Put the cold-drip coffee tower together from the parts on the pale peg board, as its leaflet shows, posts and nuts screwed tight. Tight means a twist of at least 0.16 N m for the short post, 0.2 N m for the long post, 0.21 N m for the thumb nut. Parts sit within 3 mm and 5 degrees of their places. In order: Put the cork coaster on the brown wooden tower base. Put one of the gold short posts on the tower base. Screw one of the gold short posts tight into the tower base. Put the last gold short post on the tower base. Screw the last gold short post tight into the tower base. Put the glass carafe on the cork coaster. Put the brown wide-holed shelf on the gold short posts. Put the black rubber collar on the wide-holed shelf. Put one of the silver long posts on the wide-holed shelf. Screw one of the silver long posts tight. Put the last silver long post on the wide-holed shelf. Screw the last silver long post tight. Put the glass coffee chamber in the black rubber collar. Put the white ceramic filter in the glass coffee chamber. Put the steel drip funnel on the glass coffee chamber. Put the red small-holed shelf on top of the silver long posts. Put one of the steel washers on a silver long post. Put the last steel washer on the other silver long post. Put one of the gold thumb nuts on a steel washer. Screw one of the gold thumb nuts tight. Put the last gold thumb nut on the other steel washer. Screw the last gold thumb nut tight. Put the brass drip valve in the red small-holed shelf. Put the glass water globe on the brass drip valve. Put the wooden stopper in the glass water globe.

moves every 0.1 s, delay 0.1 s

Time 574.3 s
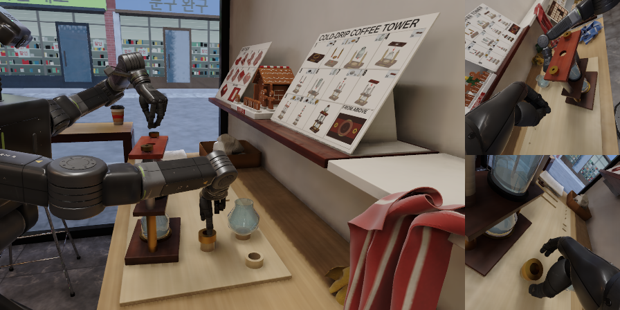C517 R488609449501600500481500598071t515504624i524590625m507589626r490540566l479539559e433554381 L437549505501600500419501559000t515449621i523453624m506451624r490457557l479459552e375528579

Lt505473483i495515492m499516490
Lt505474484i496515493m499515491
Lt504476485i495513493
Lt505475485i496514493
Lt505475485
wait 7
R499508499e500501502
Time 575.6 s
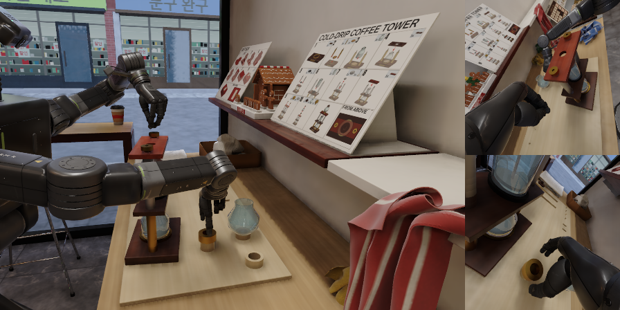C517 R487609449501600500481500598071t515504624i524590625m507589626r490540566l479539559e433554380 L437549505501600500419501559000t515449621i522452624m505451624r490457557l479459552e375528579

R499516499
R499519500
R499517500
R499510500
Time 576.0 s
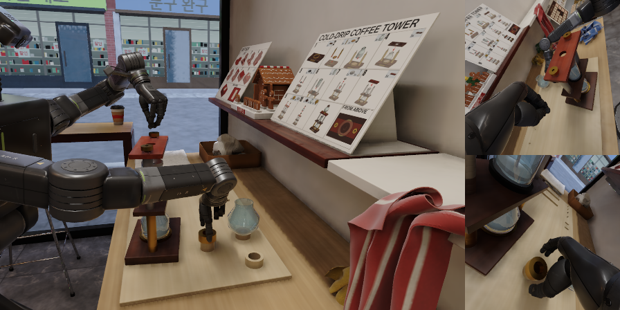C517 R487615450500600500481500598071t515504624i524590625m507589626r490540566l479539559e433558382 L437549505501600500419501559000t515449621i522452624m505451624r490457557l479459552e375528579

R500503499
hold
Rt500503500i500496501m500497500
Rt500505500i500494501m500495500
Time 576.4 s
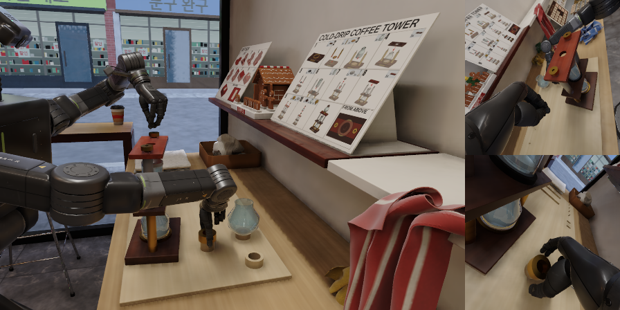C517 R488617450501600500481500598071t515504624i524589625m507589626r490540566l479539559e433558382 L437549505501600500419501559000t515449621i522452624m505451624r490457557l479459552e375528579

Ri500495500
Rt500504500i500497500m500495500
Rt500504500i500496500m500495500
Rt500504500i500495500m500495500
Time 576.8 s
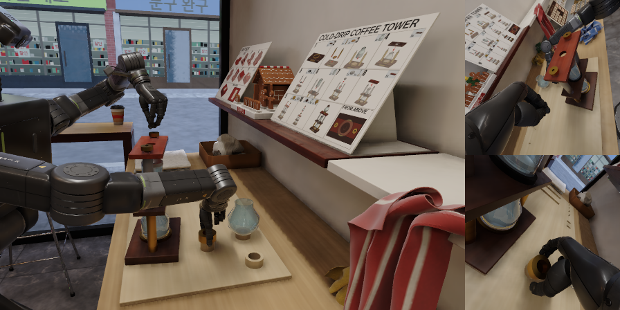C517 R488617450501600500481500598059t515509624i524583626m507583626r490540566l479539559e433558382 L437549505501600500419501559000t515449621i522452624m505451624r490457557l479459552e375528579

Rt500504500m500494500
Rt500504500i500495500m500494500
Rt500504500i500495500m500494500
Rt500504500i500495500m500499500
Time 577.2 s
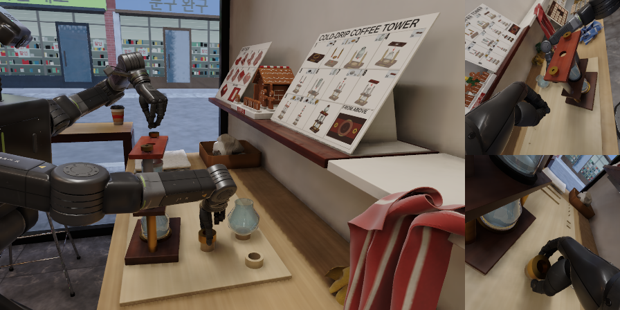C517 R488617450501600500481500598048t515514624i524577626m506576626r490540566l479539559e433558382 L437549505501600500419501559000t515449621i522452624m505451624r490457557l479459552e375528579

Rt500502500i500499500m500498499
Rt500509499i500496499m500495498r500500499l500500499
Rt501516498i499493499m500492498r500500497l500500497
Rt501518497i499492498m500491497
Rt501518497i499490499m499490498r500500497l501500497
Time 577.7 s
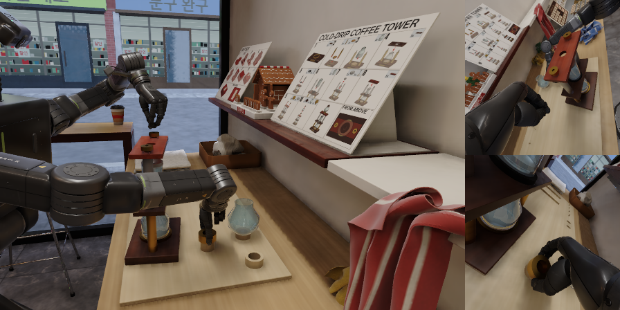C517 R488617450501600500481500598045t515516624i524575625m507575625r490540563l479539557e433558382 L437549505501600500419501559000t515449621i522452624m505451624r490457557l479459552e375528579

Rt501518497r500500497
Rm500490498l501501498
Ri499491498r500500497l500500498
hold
Rr500501497l500500498
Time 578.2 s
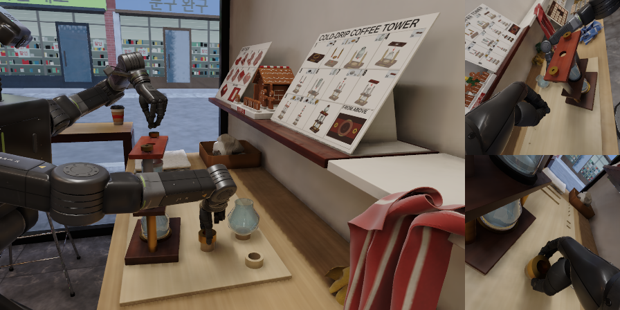C517 R488617450501600500481500598044t515515624i524575625m507575626r490540559l479539554e433558382 L437549505501600500419501559000t515449621i522452624m505451624r490457557l479459552e375528579

hold
hold
Rr499501499l500501499
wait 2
R498486499r500501499l500501499
R498473499
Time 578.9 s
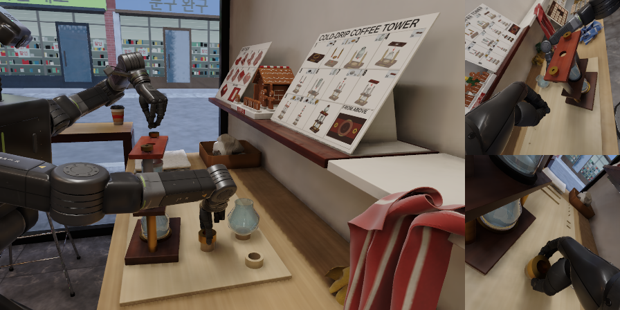C517 R487616450500600500481500598044t515515624i524575625m507575626r490542557l478541551e433558382 L437549505501600500419501559000t515449621i522452624m505451624r490457557l479459552e375528579

R500462499
R500457499e502477498
R500454499e502475499
R499455499e501476500
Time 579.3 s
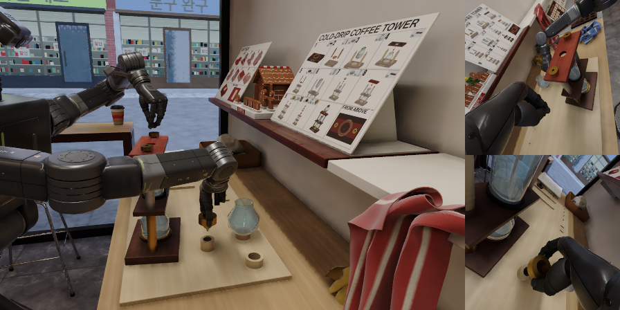C517 R488599450501600500481500598044t515515624i524575625m507574626r490542556l478542551e434549380 L437549505501600500419501559000t515449621i522452624m505451624r490457557l479459552e375528579

R499455500e501477503
R499455501501501500500e500477502
R496457501501502500500e500478500
R494459500500503500500e498479497
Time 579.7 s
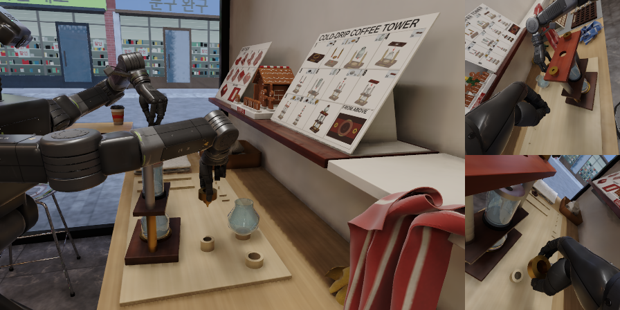C517 R488581450501600501483499599044t515515624i524575625m507574626r490542556l478542551e434539380 L437549505501600500419501559000t515449621i522452624m505451624r490457557l479459552e375528579

R491459499500505500500e497477493
R488459499500508500500
R483457501500511500500
R478454503500514501500
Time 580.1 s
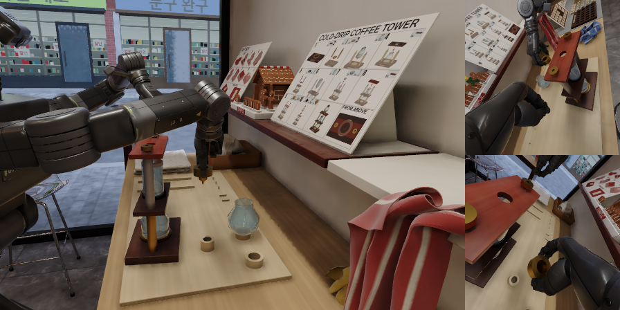C517 R483564450501600500494500600044t515515624i524575625m507574626r490542556l478542551e432529374 L437549504501600500419501559000t515449621i522452624m505451624r490457557l479459552e375528579

R469451505500519500500
R462450505500524500500e480459473
R455452505500528500500
R453456505500529501500
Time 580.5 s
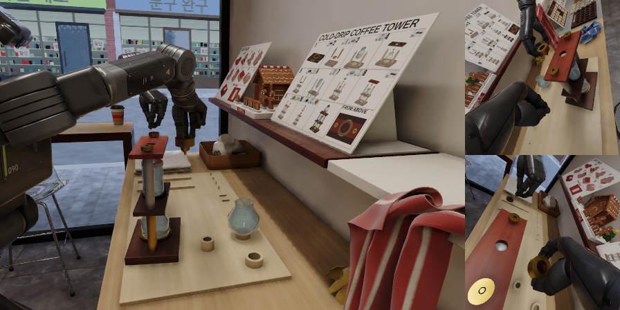C517 R468544453501600500527500596044t515515624i524575625m507574626r490542556l478542551e424513364 L437549505501600500419501559000t515449621i522452624m505451624r490457557l479459552e375528579

R454460506501529501500
R459468505501528501500e470456496
R469490504500521501500
R479510504500514500500
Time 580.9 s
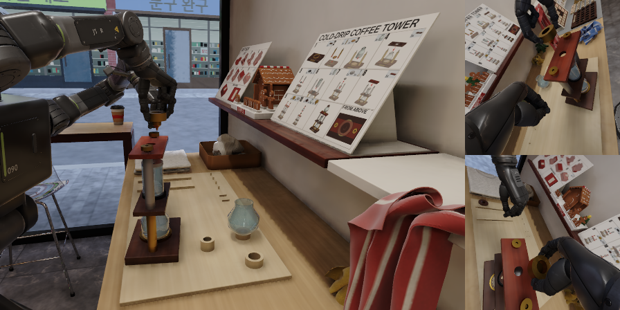C517 R451532455501600500561500579044t515515624i524575625m507574626r490542556l478542551e413496361 L437549505501600500419501559000t515449621i522452624m505451624r490457557l479459552e375528579

R490521502500507501500
R498518499
R500512498
R499505500 L499499498
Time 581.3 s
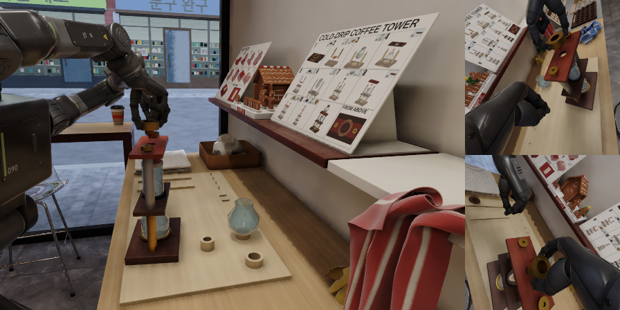C517 R449540456500600500566500575044t515515624i524575625m507574626r490542556l478542551e413496361 L437549504501600500419501559000t515449621i522452624m505451624r490457557l479459552e376528578

R499500500
hold
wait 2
R499498499500500499500
hold
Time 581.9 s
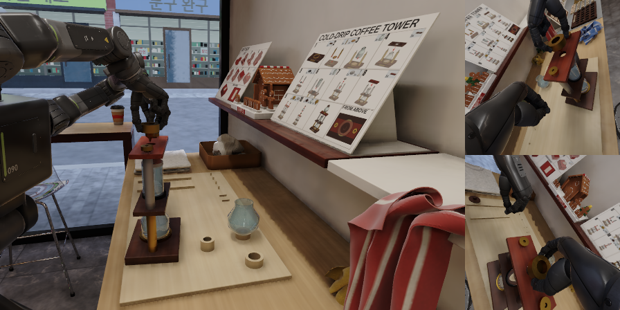C517 R449540456500600500566500575044t515515624i524575625m507574626r490542556l478542551e413496361 L437549504501600500419501559000t515449621i522452624m505451624r490457557l479459552e376528578

hold
hold
R499499499
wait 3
R499505500
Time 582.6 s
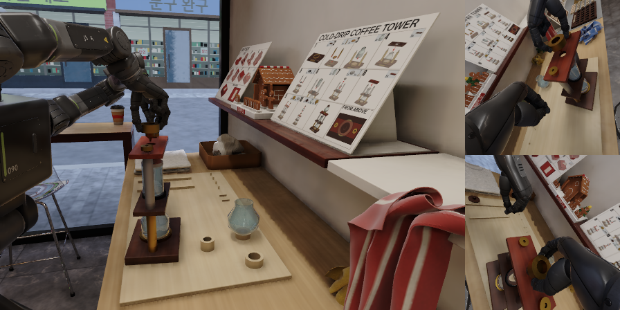C517 R449540456501600499566500575044t515515624i524575625m507574626r490542556l478542551e413496361 L437549504501600500419501559000t515449621i522452624m505451624r490457557l479459552e376528579

R499511501
R499515500
R499515499e501501500
R500513499
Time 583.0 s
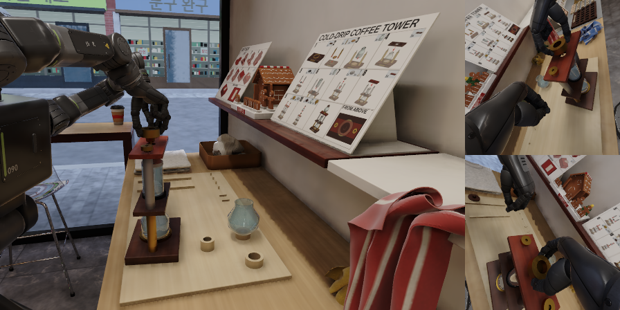C517 R449546457501600499566500575044t515515624i524575625m507574626r490542556l478542551e414497361 L437549504501600500419501559000t515449621i522452624m505451624r490457557l479459552e376528578

R499509499
R499507499
R499503499
R499502499
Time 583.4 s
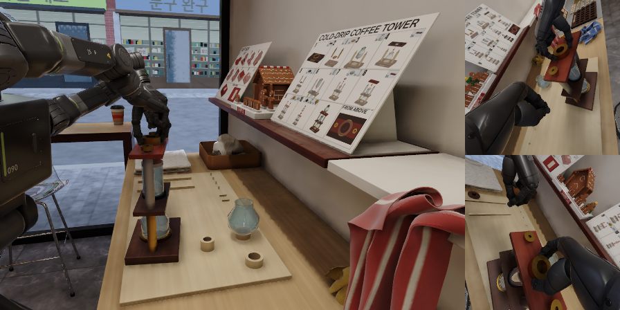C517 R449549457501600500566500575044t515515624i524574625m507574626r490542556l478542551e414498361 L437549504501600500419501559000t515449621i522452624m505451624r490457557l479459552e376528578

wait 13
Rt500511499i499495500m500494499
Rt500502500i500499500m500499500
Rt500499500i500501500m500501500
Rt500499500i500502500m500502500
R499502498t500498500i500502500m500502500
Rt500498500i500503500m500503500
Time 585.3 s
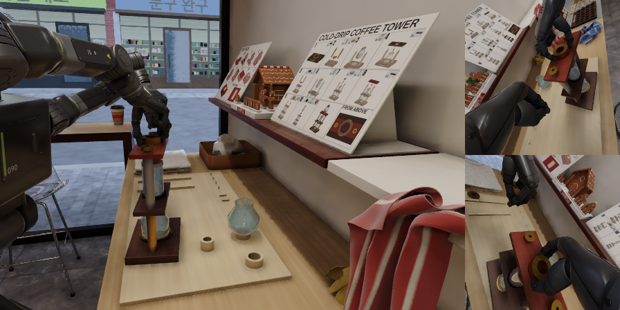C517 R449550457501600500566499575048t515513625i524577625m507576625r490542556l478542551e414498361 L437549504501600500419501559000t515449621i522452624m505451624r490457557l479459552e375528579

Rt500493500i500509500m500510500r500499502l500499502
Rt500489500i500513500m500515500r500499504l500499503
Rt500489499i500513499m500514499l501497504
Rt500492499i499509499m500510499r500499506l501499505
R499497499t500501500i499504500m500506500
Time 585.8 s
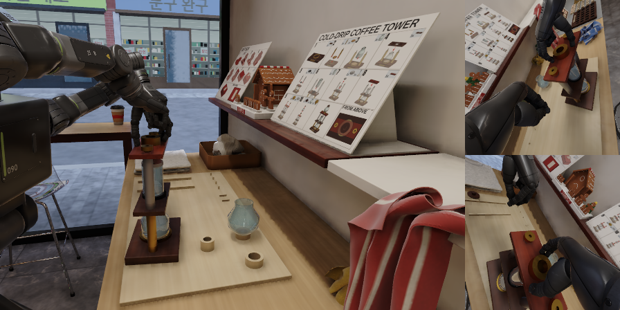C517 R449550457501600500566499575072t515502624i524590625m507589624r490541560l479539555e414498361 L437549504501600500419501559000t515449621i522452624m505451624r490457557l479459552e376528578

R499487500t500506501i500497501m500499501r500500505l500500504
R499479500t500513501i500491501m500492501r500500501l500500501
R499477499t500518499i500488500m500488499r500500497l500500498
R498481498t500499500i500499500m500498500r500500501l500500501
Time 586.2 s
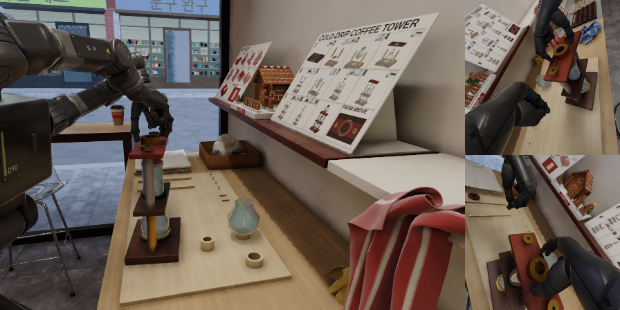C517 R449544457501600500566500575061t515510625i523586626m507587625r490540565l478539558e413497362 L437549504501600500419501559000t515449621i522452624m505451624r490457557l479459552e375528579

R499489498 L499499499
R499495499r500500502l500500502
Rr500500501
hold
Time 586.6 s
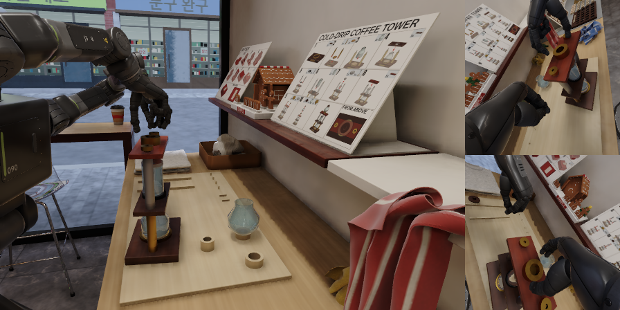C517 R448540457501600499566500575065t515507625i523587626m507587625r490540566l478539559e413496362 L437549504501600500419501559000t515449621i522452624m505451624r490457557l479459552e375528579

hold
Rl501500500
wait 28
R499488495500501499500 L512504498
R497479489500502499500e490491494 L526509497500501500500t504484491i498507496m500507495r500501501l500500501e512493495
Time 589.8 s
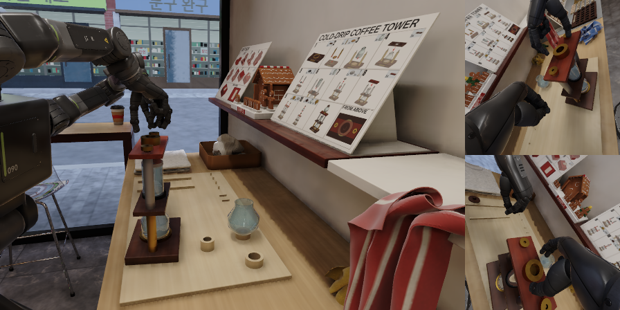C517 R448539456501600499566500575065t515507625i523587626m507587625r490540566l479539559e413496361 L439550504501600500419501559000t515449621i522452624m505451624r490457557l479459552e376528578

R492484471500505500500e483494478 L541515496t501513502i503482503m501484501r500502504l500500503
R487496453500507501500e477501461 L551519496500501500500t501535504i504463502m501468502r500502507l501502506
R484504443500508500500e474508452 L557522494501502500500t501544505i501464501m500465502r500501506l500501504
R483507441500509500500e471512452 L559522492t499539502i499475499m500474501r500501504
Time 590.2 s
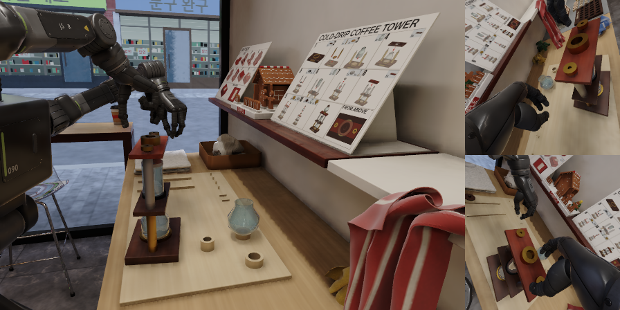C517 R444536440502600500573499569066t515507625i523587626m507587625r490540566l479539559e403496347 L459558503500600500420500561041t516478626i526421627m506422626r490459563l479460557e388524573

R483509442500509501500e469516453 L559522489500501499500i498488498m500486499r500500502l500500502
R483511445500509501500e468520457 L555522485500502498500i499494499r500500502
R485514450500508500500e470523462 L553522478500502498500
R488517458500506500500e474524469 L550523471l500500501
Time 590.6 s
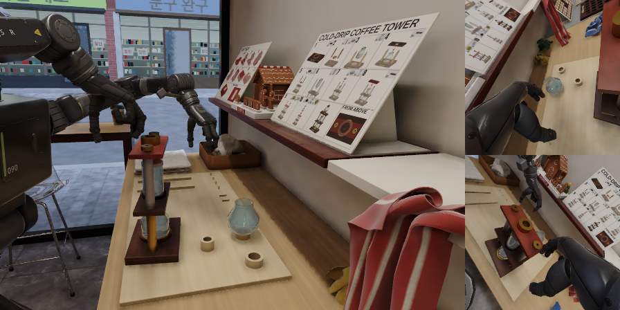C517 R437541416501600500581499559066t515507625i523587626m507587625r490540566l479539559e390504328 L483568496500600500422500563074t515498625i524409625m506409625r490460566l478460559e406524562

R492519473499504501500 L546522465500501499500
R495519488 L541522461500502499500
R498512497 L539523458
R499503500500500500500 L537524457499501499500e532513452
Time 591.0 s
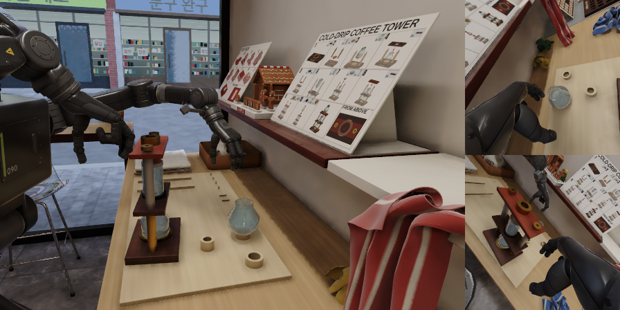C517 R435549409500600500583500556066t515507625i523587626m507587625r490540566l479539559e386510322 L502578480500600500423499564075t515498625i524409625m506409625r490460566l478460559e423528544

L532525460
L525525467500501499500
L515524480
L505521493
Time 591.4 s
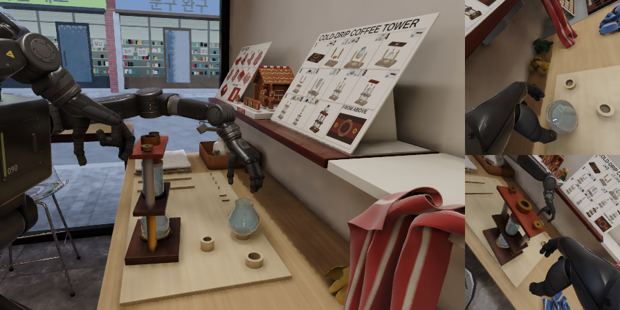C517 R435549408501600500583500555066t515507625i523587626m507587625r490540566l479539559e385510322 L513589466500600500424499566075t515498625i524409625m506409625r490460566l478460559e432535527

L500513500
L499505501
L499500500
hold
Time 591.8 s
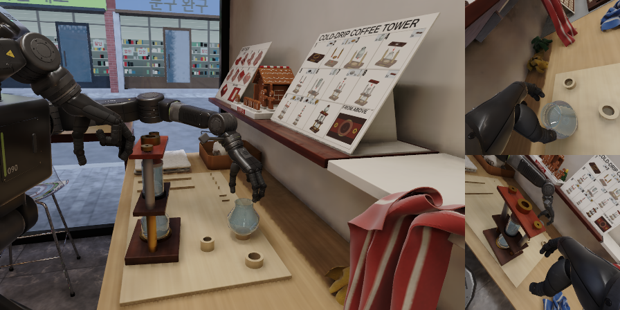C517 R435548409501600500583500556066t515507625i523587626m507587625r490540566l479539559e385510322 L514593466500600500424500565075t515498625i524409625m506409625r490460566l478460559e432537526

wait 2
L499499501
hold
L499499502
R499499502 L499499503
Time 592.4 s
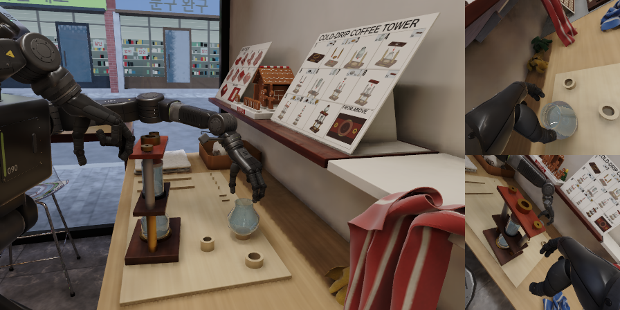C517 R435548409501600500583500556066t515507625i523587626m507587625r490540566l479539559e385510322 L514593466500600500424500565075t515498625i524409625m506409625r490460566l478460559e432537526

hold
hold
hold
L499508500
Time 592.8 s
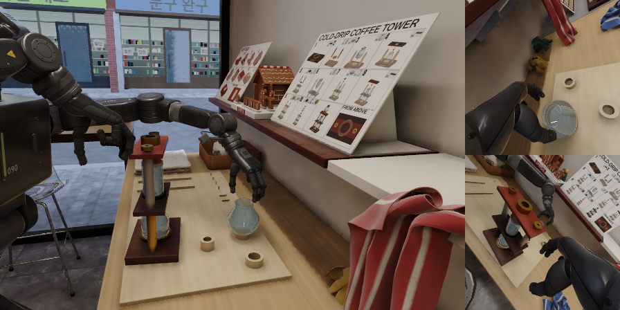C517 R435548409501600500583500556066t515507625i523587626m507587625r490540566l479539559e386510322 L514593467500600500424500565075t515498625i524409625m506409625r490460566l478460559e432537527

L500516501
L500520501
L500517501e501507498
L499510500
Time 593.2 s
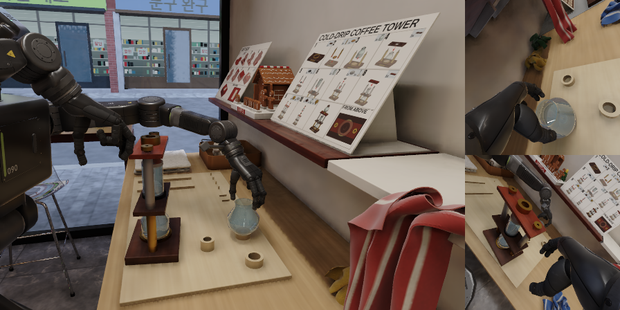C517 R435549409501600500583500556066t515507625i523587626m507587625r490540566l479539559e386510322 L514601467500600500424500565075t515498625i524409625m506409625r490460566l478460559e432541526

L499502500500500499500
hold
Lt500499500i500503500m500503500
L499498501t500497500i500506500m500505500
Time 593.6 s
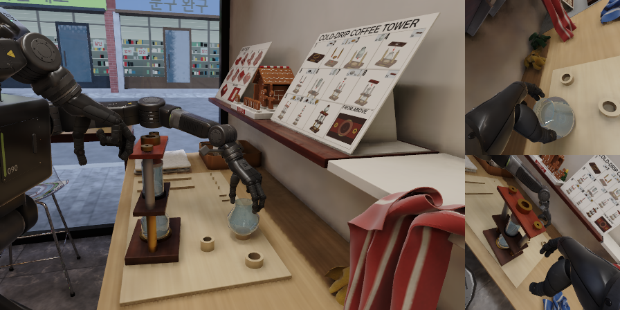C517 R435548409501600500583500556066t515507625i523587626m507587625r490540566l479539559e386510322 L514602467501600500424501565074t515498625i524409625m506409625r490460566l478460559e432541526

Lm500505500
Lt500497500i500506500m500505500
Lt500497500i500505500m500505500
Lt500497500i500505500m500505500
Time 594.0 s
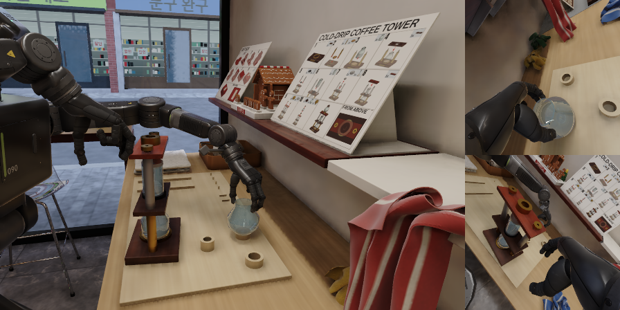C517 R435548409501600500583500556066t515507625i523587626m507587625r490540566l479539559e386510322 L514602467501600500424501565063t515495625i524417625m506416625r490460566l478460559e432541526

Lt500497500i500505500m500505500
Lt500497500i500505500m500505500
Lt500497500i500499500m500505500
Lt500497500i500498500m500505500
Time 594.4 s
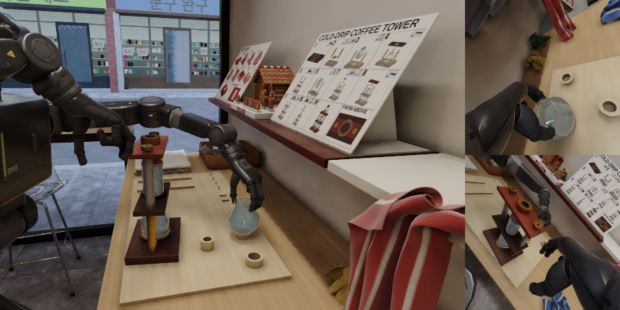C517 R435548409501600500583500556066t515507625i523587626m507587625r490540566l479539559e386510322 L514602467501600500424501565055t515491625i524420625m506422625r490460566l478460559e432541526

Lt500496500m500502500
Lt500497500i500503500
Lt501491499i500506499m500505498r500500498l501500498
Lt501485498i499509499m500509497r500500497
Lt501484498i499508499r500500497l501500497
L499496501t501482498i499510499m500511498r500500497
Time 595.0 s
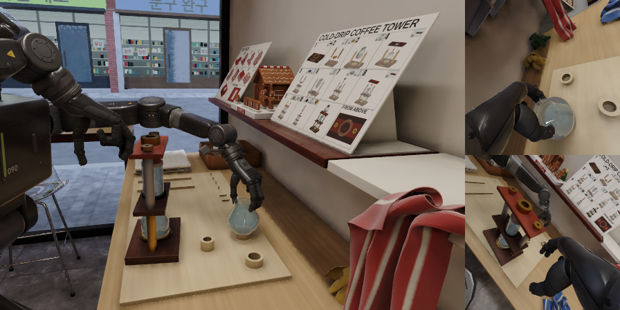C517 R435549409501600500583500556066t515507625i523587626m507587625r490540566l479539559e386510322 L514602467501600500424501565051t515489624i524422625m506423625r490460564l479460557e432541526

L499485501t500482498r500500497l501500498
L499472500r500500497l500500498
L498461500r500500497l500500498
L494456501e497478503
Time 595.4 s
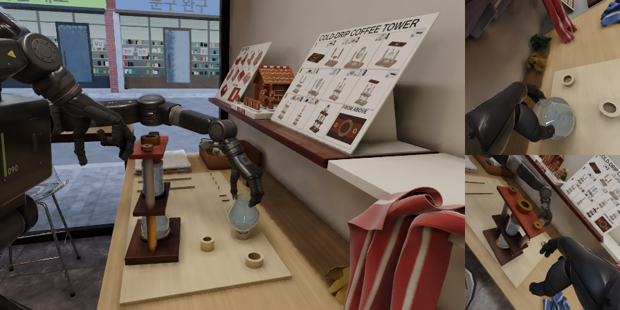C517 R435548409501600500583500556066t515507625i523587626m507587625r490540566l479539559e386510322 L514595467501600500424501565051t515489624i524423625m506424625r490460560l479460555e432537527

L486451499i499508499r500499497l500499498e493472508
L477450496e490471512
L468449495e487468515
L462449494r500499499l500499499e484468516
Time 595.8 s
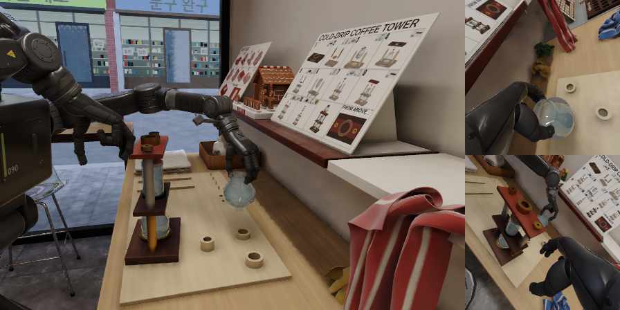C517 R435548409501600500583500556066t515507625i523587626m507587625r490540566l479539559e386510322 L507574466501600500424501565051t515489624i524423625m506424625r490459557l478459552e428524532

L460449494e483471515
L460450495e483472512
L462449495r499499499l500500499e483473509
L463447494e483473506
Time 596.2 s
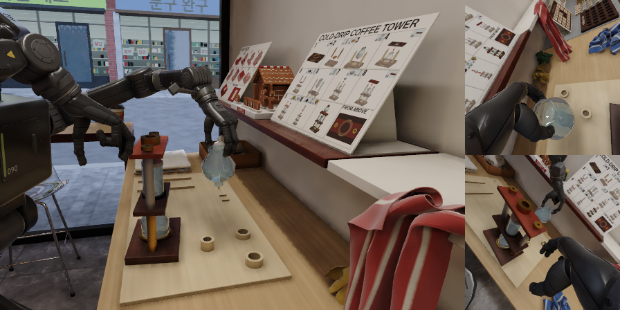C517 R435548409501600500583500556066t515507625i523587626m507587625r490540566l479539559e386510322 L491553463502600500424501565051t515489624i524423625m506424625r490458557l478458552e420512538

L462448494e483475504
L462448495e483475502
L461448494e483475500
L461449494e483476498
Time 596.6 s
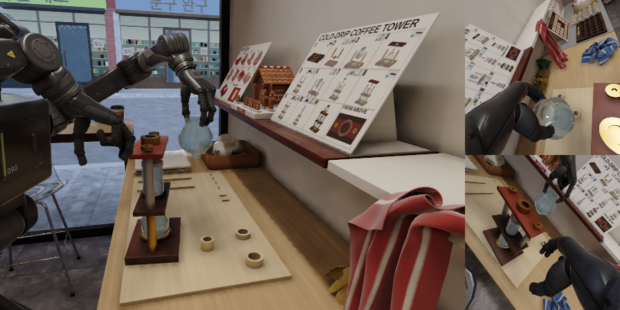C517 R435548409501600500583500556066t515507625i523587626m507587625r490540566l479539559e386510322 L475532461501600500424501565051t515489624i524423625m506424625r489458556l478459551e412501540

L461449494e483476496
L461450495e483477495
L460451495e482478494
L461461495e483482496
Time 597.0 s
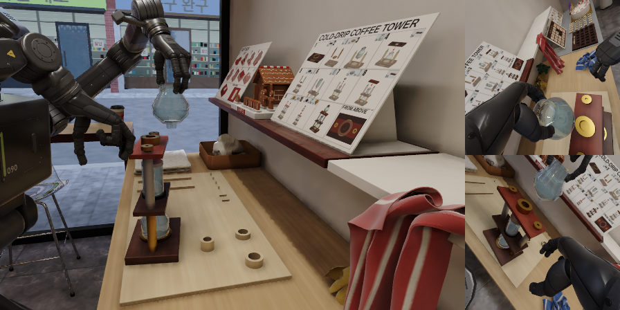C517 R435548409501600500583500556066t515507625i523587626m507587625r490540566l479539559e386510323 L458510458501600500424501565051t515489624i524423625m506424625r489458556l478459551e405491538

L471495497e489495506
L484530499e497508515
L495539501e502513515
L499529501e502509510
